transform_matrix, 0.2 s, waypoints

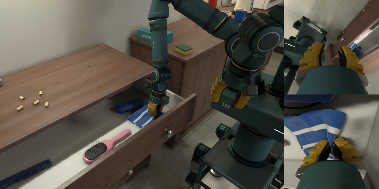R 319 -382 695, 13 0 -99, -99 1 -13, 2. L 419 -40 1007, 0 -15 -99, 48 -87 13, 37. Camera 917 135 1365, -57 -58 -59, -72 70 1
right matrix: -0.006 -0.991 0.131 0.319 -1.000 0.006 0.002 -0.382 -0.003 -0.131 -0.991 0.695; gripper: 0.002
left matrix: 0.876 0.482 -0.001 0.419 0.476 -0.867 -0.147 -0.040 -0.071 0.128 -0.989 1.007; gripper: 0.037

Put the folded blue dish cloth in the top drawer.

right matrix: -0.005 -0.991 0.136 0.318 -1.000 0.005 -0.002 -0.381 0.001 -0.136 -0.991 0.695
left matrix: 0.876 0.482 0.000 0.419 0.477 -0.867 -0.146 -0.040 -0.071 0.128 -0.989 1.007; gripper: 0.035
